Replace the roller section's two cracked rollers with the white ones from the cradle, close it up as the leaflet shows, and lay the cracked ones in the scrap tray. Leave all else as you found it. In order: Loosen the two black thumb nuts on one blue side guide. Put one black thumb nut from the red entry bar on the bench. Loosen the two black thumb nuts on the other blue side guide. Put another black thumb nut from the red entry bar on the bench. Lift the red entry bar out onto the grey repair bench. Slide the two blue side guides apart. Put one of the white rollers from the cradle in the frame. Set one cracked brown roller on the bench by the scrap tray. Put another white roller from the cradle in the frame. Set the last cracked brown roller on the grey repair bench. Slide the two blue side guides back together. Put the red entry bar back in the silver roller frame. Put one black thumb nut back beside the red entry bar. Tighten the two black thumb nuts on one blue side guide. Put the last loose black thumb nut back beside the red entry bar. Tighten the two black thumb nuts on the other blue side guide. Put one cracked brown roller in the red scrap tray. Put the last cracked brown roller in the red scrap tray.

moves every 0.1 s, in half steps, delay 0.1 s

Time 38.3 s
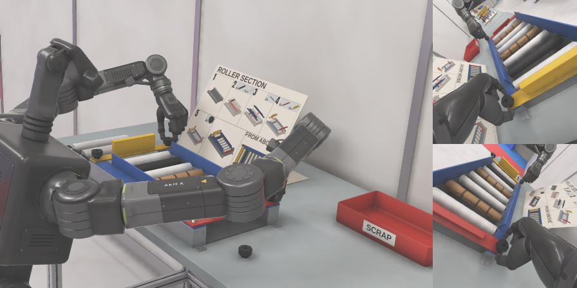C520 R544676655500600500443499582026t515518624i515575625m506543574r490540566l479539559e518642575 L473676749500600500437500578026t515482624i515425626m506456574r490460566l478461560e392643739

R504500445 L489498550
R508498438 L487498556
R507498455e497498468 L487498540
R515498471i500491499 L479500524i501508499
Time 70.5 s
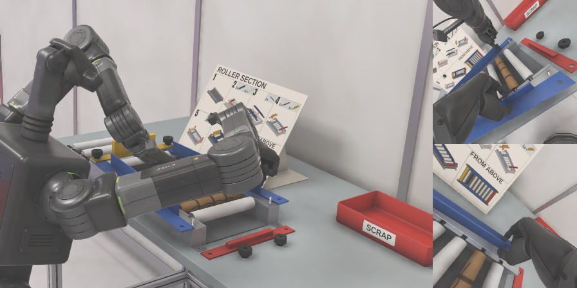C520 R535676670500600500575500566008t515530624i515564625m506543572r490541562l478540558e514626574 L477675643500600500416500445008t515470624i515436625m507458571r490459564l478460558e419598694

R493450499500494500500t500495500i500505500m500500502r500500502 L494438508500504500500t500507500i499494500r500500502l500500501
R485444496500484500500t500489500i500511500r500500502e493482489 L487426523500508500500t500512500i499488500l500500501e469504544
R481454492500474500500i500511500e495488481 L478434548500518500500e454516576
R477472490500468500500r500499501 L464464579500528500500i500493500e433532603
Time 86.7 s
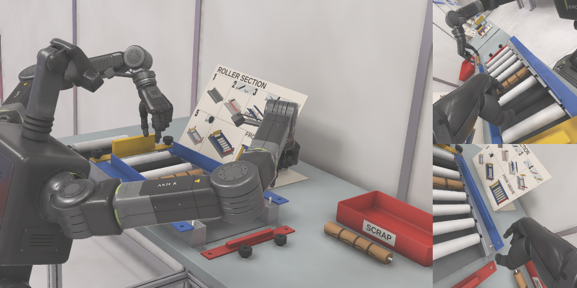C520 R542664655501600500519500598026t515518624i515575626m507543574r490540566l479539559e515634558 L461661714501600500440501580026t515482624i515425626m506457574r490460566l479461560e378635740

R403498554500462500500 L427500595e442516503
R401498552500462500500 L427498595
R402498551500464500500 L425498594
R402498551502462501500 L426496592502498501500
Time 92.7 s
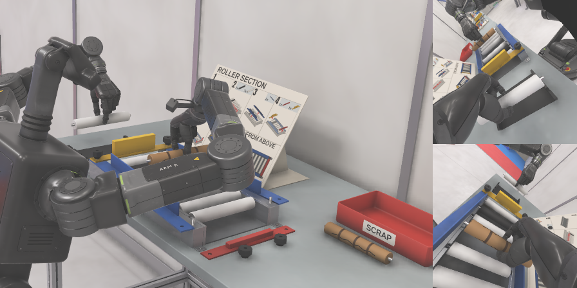C520 R487663685500600500448499585015t515525624i516566625m507545563r490542556l478541551e514632590 L420667769500600500440500580015t515474624i515433625m507455563r490458556l478458551e356643741

R591496434500540500500e510498419 L540462445
R591498434498540499500 L551482428500500500500
R590498433498540499500 L555492426
R591498434500540500500 L556496424
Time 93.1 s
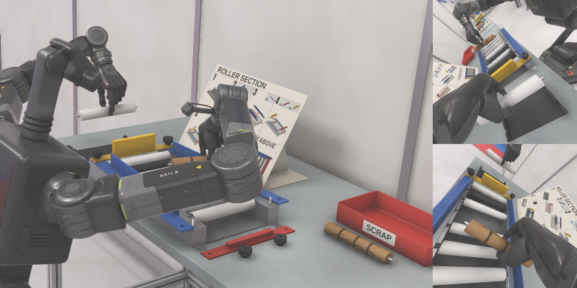C520 R504663672500600500472500596015t515525624i516566625m507545563r490542556l478541551e516632574 L426659760500600500440500580015t515474624i515433625m507455563r490458556l478458551e358639740

R593498433500540500500e497506432 L557498423
R593500433500540500500e495506438 L557498420
R593498433500540500500e493502444 L557496420
R591498434498540499500 L557496423
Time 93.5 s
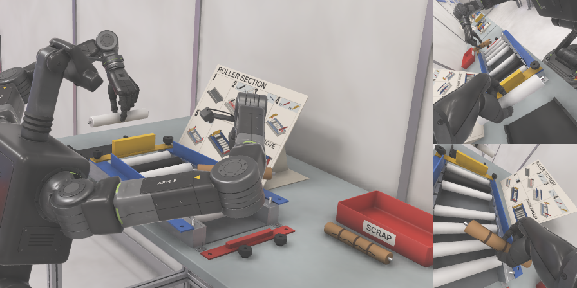C520 R522663659499600500499500600015t515525624i516566625m507545563r490542556l478541551e515633560 L437659746499600500440500580015t515474624i515433625m507455563r490458556l478458551e360640741

R591496434498540499500 L556496424e530490500
R590496436500540500500t502514496r500501499 L556498424e536486500
R591496434500540500500 L554496423e537484498
R589498435500540500500 L556496424
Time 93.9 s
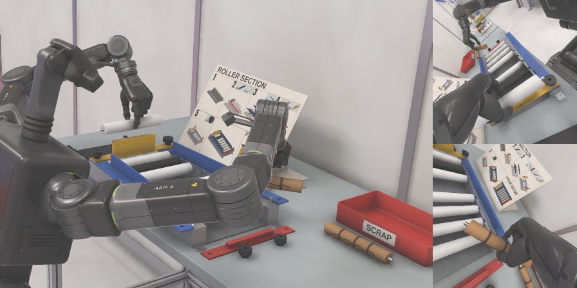C520 R540663647499600500526500597015t515525624i516566625m507545563r490542556l478541551e514634551 L449659731499600500440500580015t515474624i515433625m507455563r490458556l478458551e366638741

R591498434498542499500 L556498424
R590498436500540497500 L555498426
R590498436500540497500e497500488 L555498426e553486493
R587498436500540500500e498496493 L555496426e556482490
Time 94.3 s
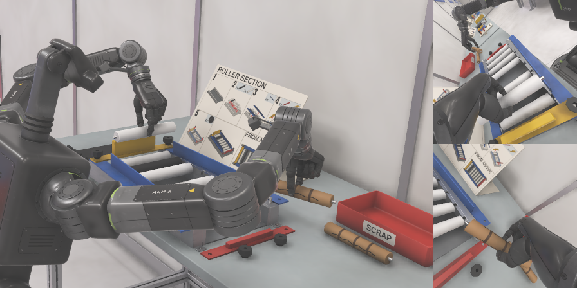C520 R558663634499600500552500586015t516525624i516566625m507545563r490543556l478541551e513636546 L460659716499600500440500580015t515474624i515433625m507455563r490458556l478458551e375635740

R587496436500540500500e500496500 L554496423e558482487
R587502436498540499500e501500506 L554498423e562486485
R581514441498536499500e504504508 L556500424e562486482
R556542460498526499500e504514501 L551508431e560490481
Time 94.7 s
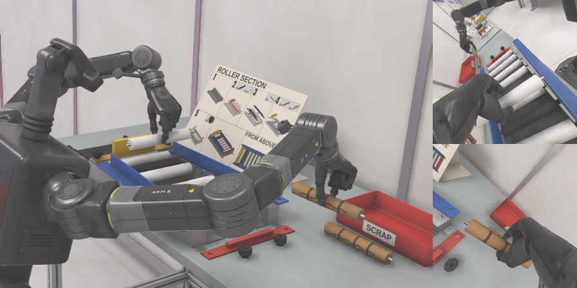C520 R578664620499600500575501567015t516525624i516566625m507545563r490543556l478541551e512635545 L472659700499600500440500580015t515474624i515433625m507455563r490458556l478458551e389631737

R529568479500514497500e503526492 L546516437500500497500e552492482
R508588493e501534486 L530538458
R498588499e503532490 L514558478
R495574504500500500500e502528494 L501568496
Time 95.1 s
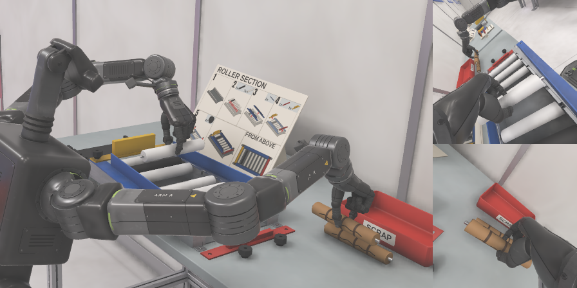C520 R584676616500600500580500559015t516525624i516566625m507545563r490543556l478541551e513639543 L480663689500600500440500580015t515474624i515433625m507455563r490458556l478458551e396630735

R495558504e501522496 L497564500
R496540502e501516498 L496552502
R497526500t501510498i501490497e502510501 L497536500
R497512500t500503499i500496499e502504504
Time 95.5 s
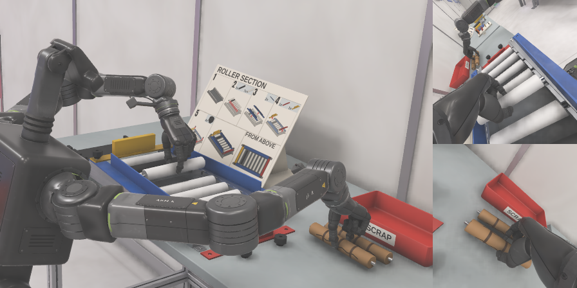C520 R584689616500600500580500559015t516525624i516566625m507545563r490543556l478541551e513644542 L481676689500600500440500580015t515474624i515433625m507455563r490458556l478458551e396636736

Rt500499500i500501500 L496504499
Rt500499500i500502500
Rt500499500i500502500
Rt500498500i500502500
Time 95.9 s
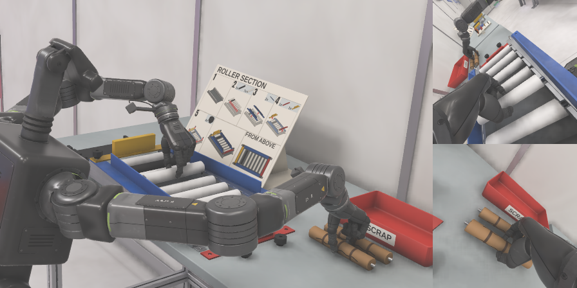C520 R584690616500600500580500559018t516524624i516568625m507545563r490543556l478541551e513644542 L481678689500600500440500580015t515474624i515433625m507455563r490458556l478458551e396637737

Rt500494500i500506500m500500502r500499501l500499501
Rt500494500i500506500m500499506r500499502l501498503
Rt500497500i500505500m500498507r500498506l500498505
Rm499499507r500499504
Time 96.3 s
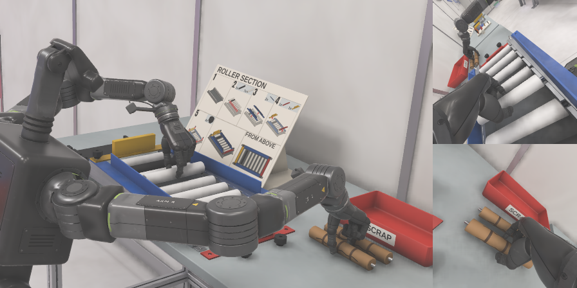C520 R584691616499600500580500559025t516519624i515573625m507544565r490542557l478540552e513644542 L481678689500600500440500580015t515474624i515433625m507455563r490458556l478458551e396637737

Ri500502500m499500505
Rm500501504r500500502l501500502
Ri499501500
Rr500500502l501500502
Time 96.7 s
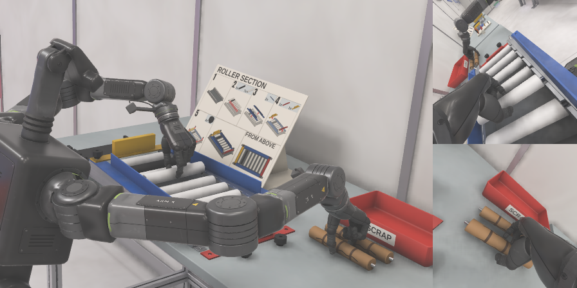C520 R584691616500600500580500559026t516518624i515575625m506543573r490541561l478539556e513644542 L481678689500600500440500580015t515474624i515433625m507455563r490458556l478458551e396637737

Rm500500501r500500502l500500502
Rr500500502
Rr500500502l500500502
Rr500500502
R494496501 L496498502
Ri501500500 L495498504
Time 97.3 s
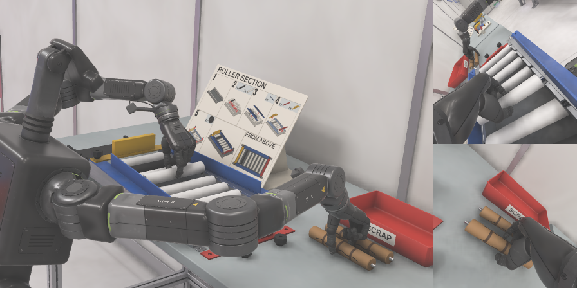C520 R584691616500600500580500559026t516518624i515576625m507543574r490541565l479539560e513644542 L481678689500600500440500580015t515474624i515433625m507455563r490458556l478458551e396637737

hold
hold
hold
L497504500
Ri499500500 L497510500500502500500
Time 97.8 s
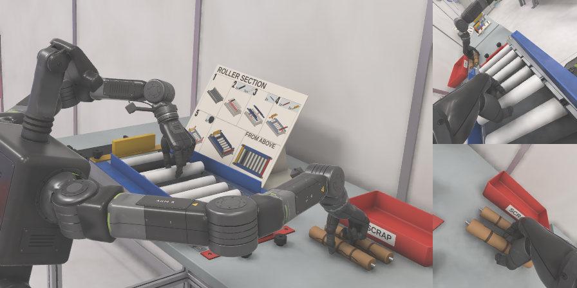C520 R584690616500600500580500559026t516518624i516575625m507544574r490541566l479539560e513644542 L480678689500600500440500580015t515474624i515433625m507455563r490458556l478458551e395637737

L497514500
L498514499
L498516499
L497518500
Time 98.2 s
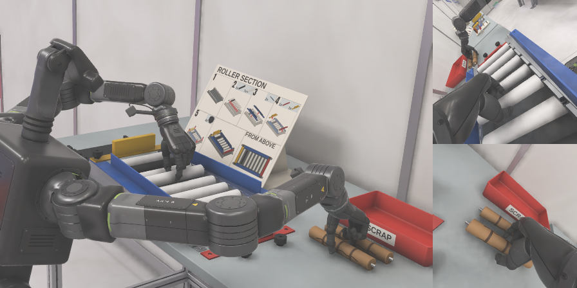C520 R584691616499600500580500559026t516518624i515576625m507544574r490541566l479539560e513644542 L481681689500600500440500580015t515474624i515433625m507455563r490458556l478458551e396639737

hold
L497504500
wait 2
Lt500493498i501507498
Lt501500500i500500501
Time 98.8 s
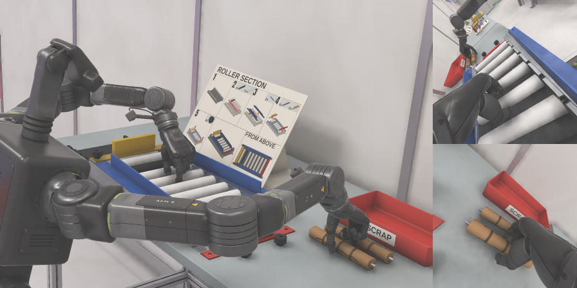C520 R584690616500600500580500559026t516518624i515576625m507544574r490541566l479539560e513644542 L481684689500600500440500580015t515474624i515433625m507455563r490458556l478458551e396640737

Lt500501500i500499500
Lt500501500i500498500
Lt500502500i500498499
Lt500503500i500497500
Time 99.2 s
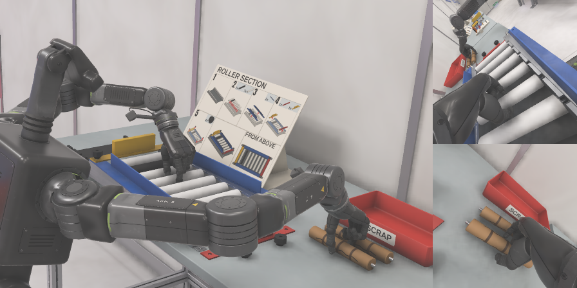C520 R584691616499600500580500559026t516518624i515576625m507544574r490541566l479539560e513644542 L481684689500600500440500580018t515476624i515431625m507455563r490458556l478458551e396640737

Lt500506500i500494500m500501504r500500503l500502503
Lm500502507r500501504
Lm500501508r500503505l501502506
Lt500501500m500501507r500501506
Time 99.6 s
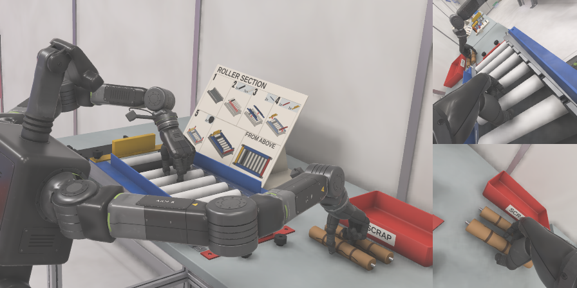C520 R584691616499600500580500559026t516518624i515576625m507544574r490541566l479539560e513644542 L481684689500600500440500580025t515481624i515425625m507456568r490459559l478460553e396640737

Lm500500505
Lr500499503l500500502
R497490500 L497484500r500500502l500500502
R497480500 L497462500r500500502
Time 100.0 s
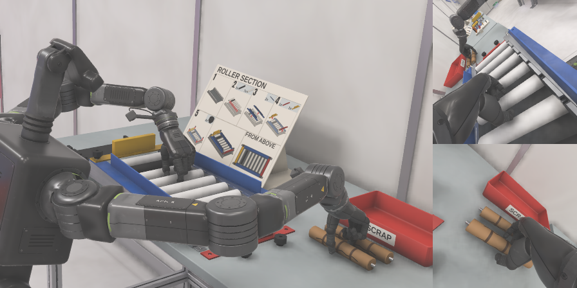C520 R584690616499600500580500559026t516518624i515576625m507544574r490541566l479539560e513644542 L481684689500600500440500580026t515482624i515425625m507457574r490459564l478460558e396640737

R496462502 L496436499
R497448500 L497418498500498500500r500500501l500500501e506462489
R496438502 L496418489500490500500t500495500i500505500e499454489
R495434504 L496436476500478500500t500489500i500511500
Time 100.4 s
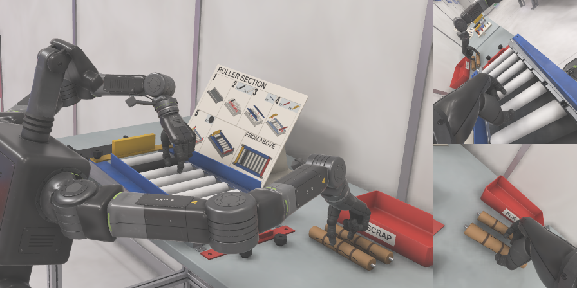C520 R584683616499600500580500559026t516519624i515576625m507544574r490541566l479539560e513643542 L480671689500600500440500580026t515482624i515425625m507457574r490460566l478460559e396636736

R486440512t499505500i500495500 L494464465500468500500t500497500i500503500
R475450526500498500500t499511500i500489500 L495482461500462500500t500492499i501508499m500500498r500500498l501500498
R461466541t500503500i501497500m500500499l500500499 L495492458500460500500t500499500i500503500m500500501r500501500l501500500
R451480550t500507499i501492499m500500498r500500498l500500498 L495496458500460500500t500497500i500504500r500501500
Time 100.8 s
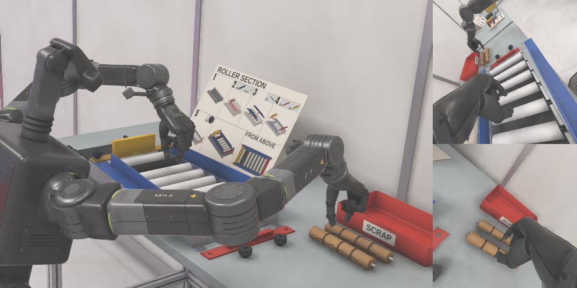C520 R581673619499600500580500560017t515525624i515569625m507544574r490541566l479539560e513639544 L480665682500600500424500565014t515473624i515433625m507457573r490460565l479460559e394628734

R446488557500498500500t500501500i500497500m499500500r500499500l501500500e502484517 L493498457500460500500t500498500r500500501e496454482
R444492556500498500500t500503500m500500501 L493498457500460500500t500496499i500505499m499500500r500499500e500450477
R444492556500496500500t500502501i500498501m500500501l500500501 L493498457500460500500t500499500i500501500e505446471
R446492557t500501500i500498500 L495498458500460500500t500498500i500503500e507446468
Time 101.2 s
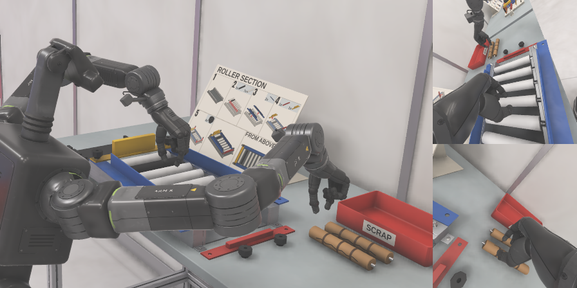C520 R571671630500600500579500561012t515528624i515566625m506543574r490540566l479539560e513636547 L479665674500600500410500543008t515470624i515437625m506457574r490460566l479460559e393619731

R446494557t501507499i501491498m500500498r500501499l500500499 L495498458500460500500t500493499i501507498m500500498r500500498l500500498
R446492557500498500500t500501499i500498499m499500500r500501500l501500500 L495498458500460500500t500501500i500501500m500499500r500501500l500501500
R445492558t500501500i500501500m500500501r500500501 L493498457498460499500t500502501i500497501m500500501r500500501
R446492557500496500500t499498501i499504501 L495498458501460498500r500500501
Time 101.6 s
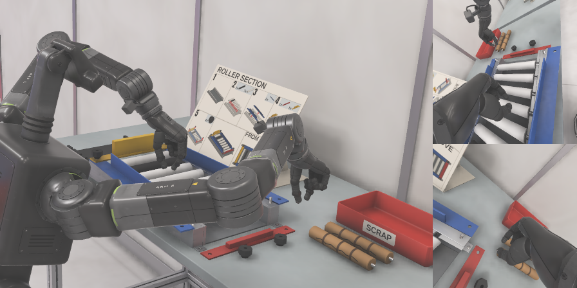C520 R561670641500600500578500562006t516531624i516560624m506543573r490541565l479539559e514634552 L479665666500600500401500517004t515468623i516441624m506456573r490460565l479461559e395609724

R446494557e502484540 L495498458501460498500
R446492557e502482540 L495498458500458500500
R446492557501498498500e500478543 L492498458500460500500
R443492557e501484544 L492498458500460500500e536474447
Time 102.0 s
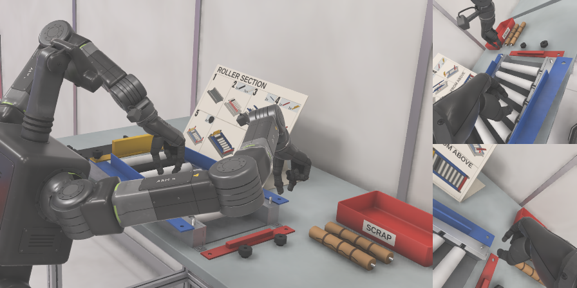C520 R550669654500600500577500564009t515530625i515564625m507543575r490540566l479539560e515630561 L478665656500600500401500487009t515471625i516437626m506457575r490460566l479461559e401597711

R444492556498496499500e500486546 L495498458500460500500e546490454
R446492557e499488550 L496498456500460500500e553500458
R452494552500498500500e499488544 L496500459500460500500e553500455
R459494544e498490539 L495502458500460500500e554504453
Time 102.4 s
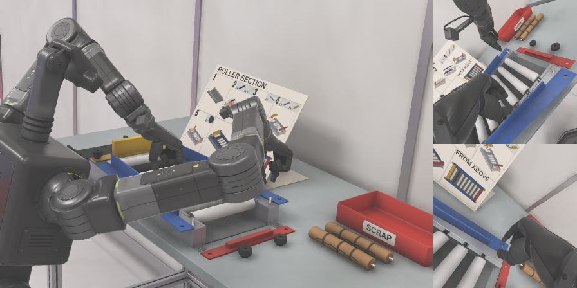C520 R541669663500600500576500565009t515530625i515564625m507543575r490540566l479539560e515628567 L477665649500600500407500464009t515471625i516437626m506457575r490460566l479461559e407596704

R466494531500498500500e497492530 L495508464500466500500e546506460
R474496523 L495518474500478500500
R483496515 L497518488500488500500
L495510496
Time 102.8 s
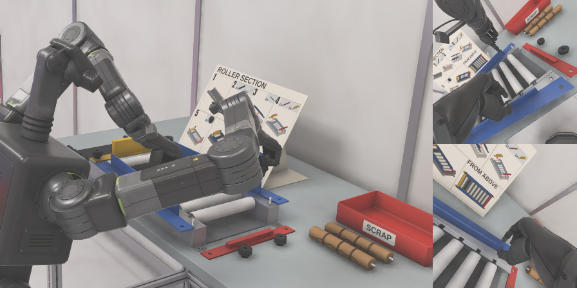C520 R535668669500600500576500566009t515530625i515564625m507543575r490540566l479539560e514626574 L477667643500600500416500446009t515471625i516437626m506457575r490460566l479461559e416596696

R496496502
hold
L497498500
R497500500 L497502500
R499516502 L497516500
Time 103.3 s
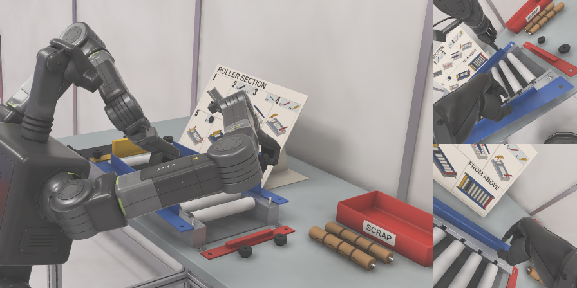C520 R535668670500600500576500566009t515530625i515564625m507543575r490540566l479539560e514626574 L477668643500600500416500445009t515471625i516437626m506457575r490460566l479461559e417596694

R500532500t500504500i500497500 L497530500t500496500i500503500
R500538500t500505499i500497499m500500499r500500499 L497536500t500494499i500506499m500500499
R500530500t501509498i501492498m500500497r500501498l500500498 L497530500t500496500i500503500
R497518500t500502500i500499500m499500500r499500500l499500500 L496518499t500499500
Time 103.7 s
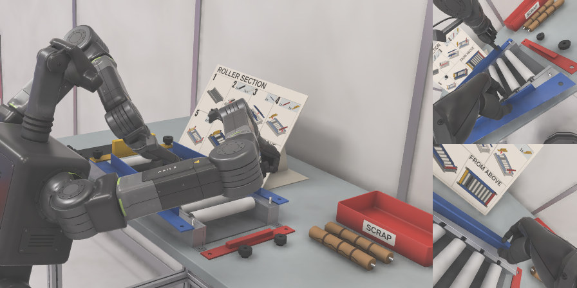C520 R535674670500600500575500566004t515533624i515561625m507543574r490540566l479539560e515628574 L477674643500600500416500445003t515467624i516440625m506457574r490460566l479461559e419598694

Rt501505499i501496499m500500499r500500499l500500499
Rt500508498i501492498m500500497r500500497l500501498 Lm500500501
Rt500499500i500501500m500500501r500500501l500500501 Lt500497500i500504500
Rt500502499i500499500m500500501r500501500l501500500 Lt500494500i501506500
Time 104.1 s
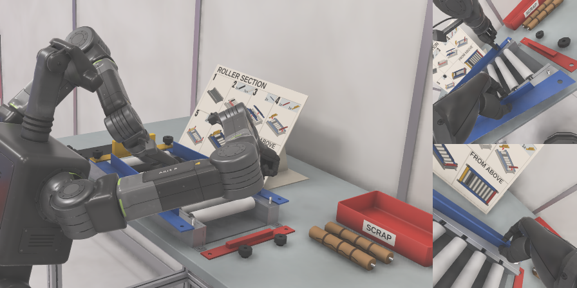C520 R535676670500600500575500566000t516539623i516555624m506544571r490540564l479539558e515629574 L476676643500600500416500445003t515467625i516440626m506457574r490460566l479461559e420599694

Rt501507498i501494498m500500498r500501498l500500499 Li501507500
Rt501511496i502490496m500500497r500500497l501500497 Lt500494499i501507499
Rm500500497r500500497 Lt500495500i500502499
Ri501492497m500500497r500500497l501501498 L497498500t500495498i501507497m500500499
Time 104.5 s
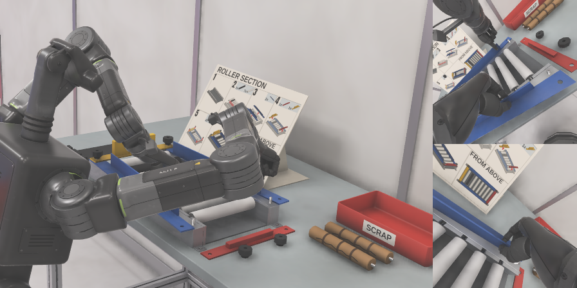C520 R535676670500600500576500566000t516540623i517554623m506544570r490541562l479539556e515629574 L476676643500600500416500445000t515461625i516445626m506457575r490460566l479461559e420599694

Rm500500497l501501498 Lt501490496i502512495m500500497r500500497l500499498
Rm500500497r500500497l500500498 Lt502486494i503517494l501500497
R497494500m500500497l500500498 L497496500498500499500m500500497r500500497
R497484500500500497500t501509497m500500497r500501497l500500498 L497488500497500498500t501486495i502515494m500500497r500500497l501499497
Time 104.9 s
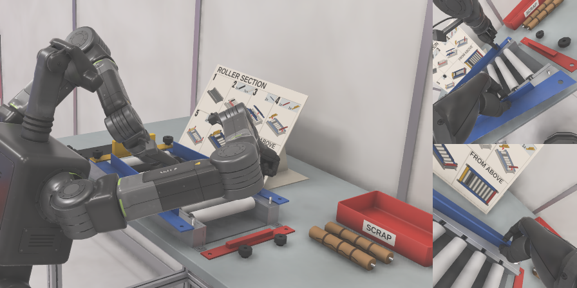C520 R535676670500600500576500566000t516540623i516554624m506544567r490541559l479540554e515629574 L476676643500600500416500445000t516461624i518447626m506457572r490460563l479461557e420599694

R496474502496500495500 L496478502495500496500m500500497r500500497l500500497
R492466501495500494500m500500497l500501498 L496472505494500495500i501514494m500500497r500500497
R488468499494502495500 L499472507494500495500m500500497r500500497l500500498
R482478491497504498500i502491497m500501498r499501499e493482502 L509480512495496496500
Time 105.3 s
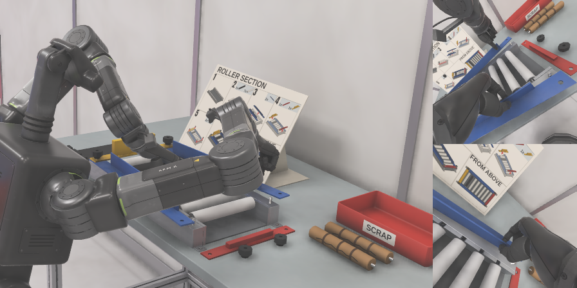C520 R535672670503600498576499565000t516540623i516555624m507544564r490542557l479541552e515627575 L476672643502600497416500445000t515461624i516447626m506457568r491460560l479461554e418598696

R477488484498508499500e494482495 L516488515498492499500m500500497r500499498l500499498
R472496481500510500500 L519496518500490500500
R473494482500508500500 L516496515500492500500m500500497r499499498
R481498488 L510498510
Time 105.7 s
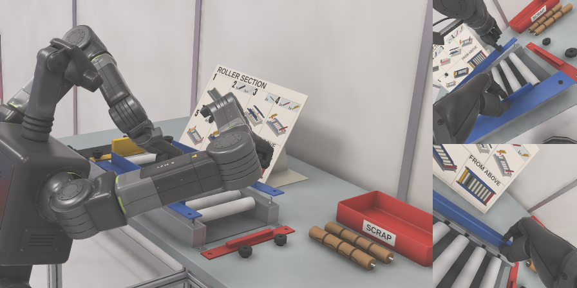C520 R531670667503600497579499561000t516540623i517554624m507545563r490542556l478541551e513624574 L480671646503600496419500441000t515461624i516447626m506457565r491459558l479460552e417599698

Lm500499498r499499499l500499499
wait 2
Lm500499499r500498499l500499500
R496498499 L497498500
R494504498500502500500 L498504499503498500500
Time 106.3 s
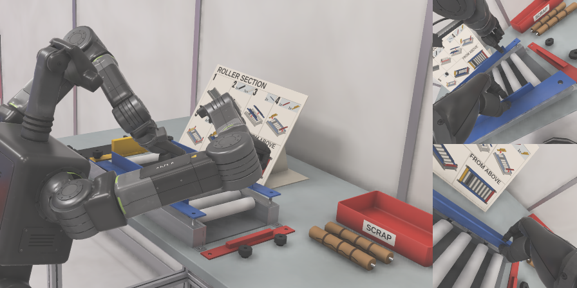C520 R530670666503600496579500561000t516540623i517554624m507545563r490542556l478541551e513624573 L481671647503600496420500440000t515461624i516447626m506455563r490458556l478459551e418599698

R494510495502502501500 L498510499504498501500
R495514496503500502500 L497512498505498504500
R497516498505500504500 L498512499503500502500
R498518499505500504500 L498514499505500504500e510502487
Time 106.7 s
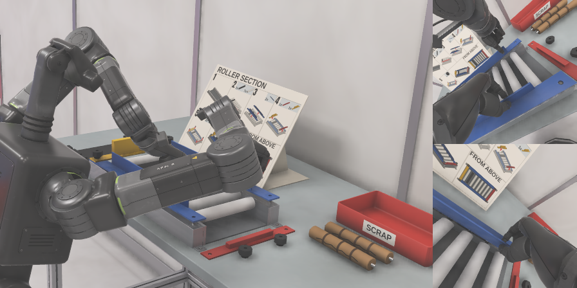C520 R529672666502600497580500560000t516540623i517554624m507545563r490542556l478541551e514625572 L481673647502600498420500439000t515461624i516447626m506455562r490457556l478458551e420599696

R500520500 L498512499e509502489
R498512499t501509497i501490496r500501499l500501500 Le505500491
R496498499502500501500t501510497
L496496499
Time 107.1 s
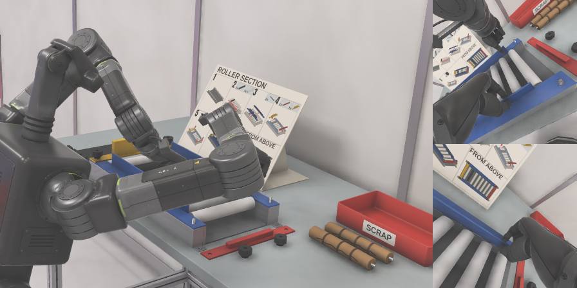C520 R529676666500600499580500560000t516540623i517554624m507545563r490542556l478541551e515627571 L481676646500600500421500439000t515461624i516447626m506455562r490457556l478458551e421600694

hold
R497498500t501507497i501492497 Lt501489496i502510496
Rt500502499i500497499 Lt500496499i500503499
Rt500499500i500501500 Lt500501500i500499500
Rt500499500 Lt500502500i500499500
Rt500498500i500502500 Lt500502500i500499500
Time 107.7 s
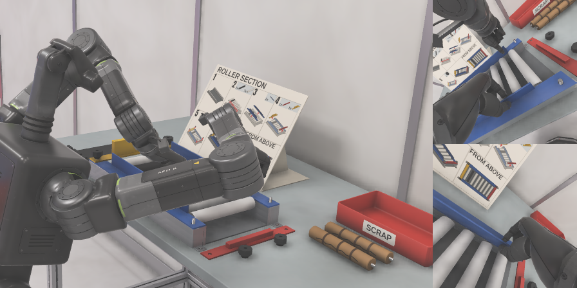C520 R529676665500600500580500560000t516540623i516556624m507545563r490543556l478542551e515628571 L481676646501600500420500439000t515462625i516446626m506455562r490457556l478458551e421600694

Rt500498500i500502500 L497498500t500502500i500498500
Rt500496500i499504500 Lt500505500i499494500m500500502r500501501l500501501
Ri500503500 Lt500507500i499491499m500503504r500500503l500500503
Rt500495501i499503501m500499505r500498504l501498503 Lm500503506r500501504l500501504
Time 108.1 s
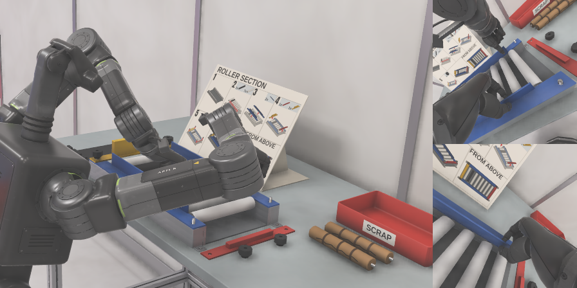C520 R529676665500600500580500560002t515536623i516560624m507545563r490543556l478542551e515628571 L481675646501600500420500439004t515467624i516441626m506455564r490458557l478459552e421600694

Rt500495501i500503501m500499504r500499503l500499503 Li499496500m500501504r500503504l501503504
Ri499503501m500499508r500498507l501498505 Lm500500503r500502506l501502505
Rr500500504l500499503 Lm500500502r500500504
Rt499498500r500500504l500500502 Lm500500502r500499504
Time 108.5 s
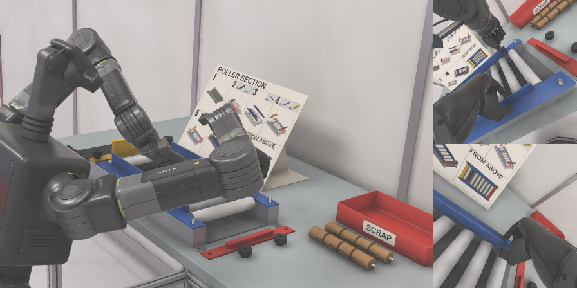C520 R529676665500600500580500560007t515531624i516563625m507543569r490541561l478540555e515628571 L481676646500600500420500439009t515470624i515436626m506457568r490460563l478461557e421600694

R497496500t500499500m500500502r500500502l500500502 Lm500500502r500500502l500500502
R497492500m500500502r500500502 L497494500m500500502
R498470499m500500502r500500502 L497472500m500500502r500501501
R498448496498496499500t500497500i500503500m500500502r500500502l500500502 L495450504500502500500t500502500i500498500m500500502l501500500
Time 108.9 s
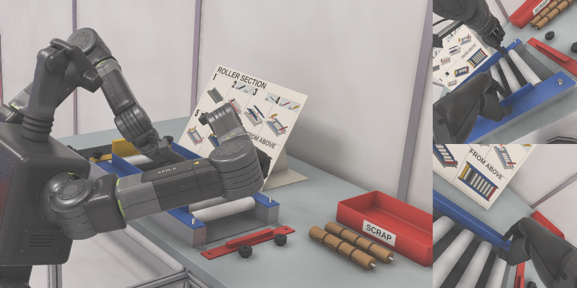C520 R529675665500600500580500560008t515530624i515563626m507543572r490541564l478540558e515628571 L481675646500600500420500439009t515470624i515436626m506458571r490459565l478461560e421600694

R498440486500484497500t500495500i500504500r500499501 L482442519500512500500t500508500i500492500m500500502
R497450475500472500500t500496500r500499501l501500501e496494459 L466450537500524500500t500511500i500489500
R499470466500462500500e499506446 L452468552500534500500m500499502
R498486463500458500500 L447484558500540500500
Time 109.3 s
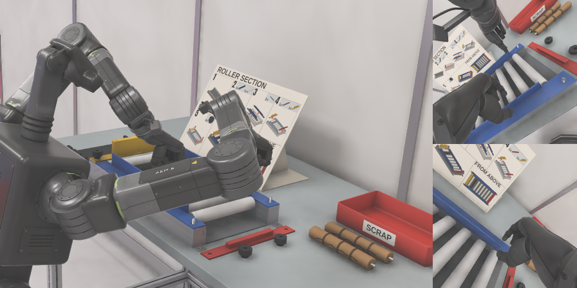C520 R529665662500600500572500569014t515526624i515567626m507543574r490540566l478540559e514625567 L478665651500600500415500448021t515479625i515428626m506458573r490460566l479461560e414598700

R499496462500458500500 L445498561500542500500e419532592
R499496462500458500500 L446500560500542500500
R498496460500458500500l500499501 L446498560500540500500
R498498460499456502500 L445498561500540500500
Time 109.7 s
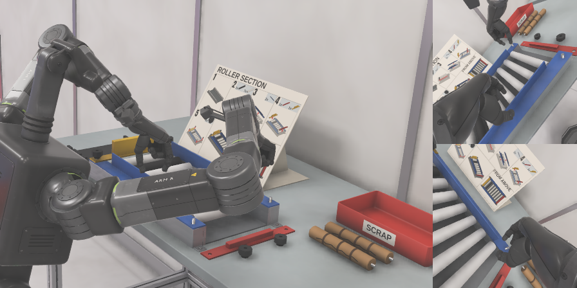C520 R529665655501600500549500587014t515526624i515567626m507543574r490540566l479540559e514629557 L468665662501600500404501473026t515481624i515425626m506457574r490460566l479461560e399603717

R499498462499456502500 L445498561500540500500
R499498462500458500500 L443498560499542502500e402564558
R501498460500458500500 L445498561499542502500e400564547
R498496460500456500500 L445498561500542500500
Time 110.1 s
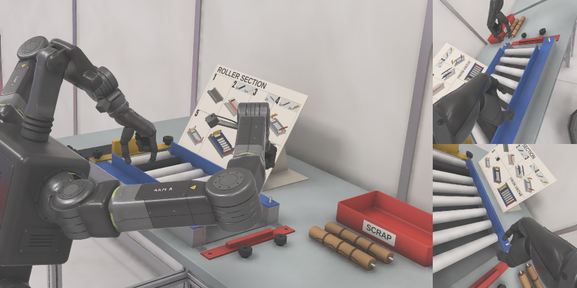C520 R529665647500600500523500597014t515526624i515567626m507543574r490540566l479539560e514634549 L457665674500600500400500500026t515481624i515425626m506457574r490460566l479461560e380614732

R499498462500456500500 L446500560500542500500
R499498462500458500500 L446498560502542501500
R501498460499458502500 L446498560502542501500
R499498459499458502500e499508492 L446498560500542500500
